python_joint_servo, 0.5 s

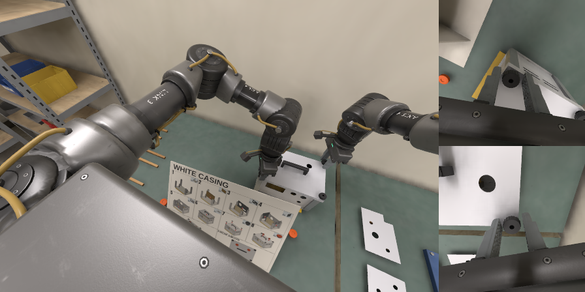R joints 94 2 -133 53 -56 28 -142, 658 -157 156, 0 0 -100, 94 34 0, 32. L joints 91 6 -110 95 -70 -1 115, 481 52 155, 0 0 -100, 90 44 0, 33. Torso joints 891. Base. Camera 116 37 731, 54 31 -78, 49 -87 0
right.servo_j([1.646, 0.038, -2.326, 0.923, -0.972, 0.489, -2.482])
right.gripper.move(0.032)
left.servo_j([1.583, 0.103, -1.918, 1.665, -1.226, -0.020, 2.014])
left.gripper.move(0.033)
torso.move(0.891)
base.move(0.000, 0.000, 0.000)

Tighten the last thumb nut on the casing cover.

right.servo_j([1.652, 0.030, -2.365, 0.930, -0.935, 0.509, -2.593])
right.gripper.move(0.014)
left.servo_j([1.574, 0.103, -1.911, 1.659, -1.234, -0.026, 2.583])
left.gripper.move(0.011)
torso.move(0.893)
base.move(0.000, 0.000, -0.001)
